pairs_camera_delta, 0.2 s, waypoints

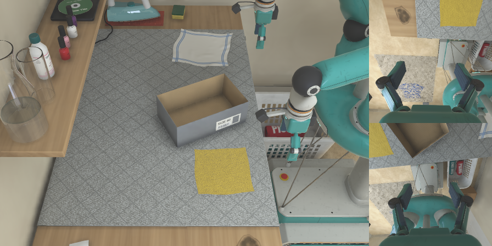R 266 -299 1370, 1 67 74, 6 -74 67, 76. L 288 60 1073, -1 68 74, 0 -74 68, 96. Camera 1151, 1 -68 -74

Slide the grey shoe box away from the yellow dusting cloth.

R: position x=-17 y=+30 z=+30 rotation rx=+0.9 ry=+7.5 rz=+7.4 grip=-16 | L: position x=-1 y=+0 z=+0
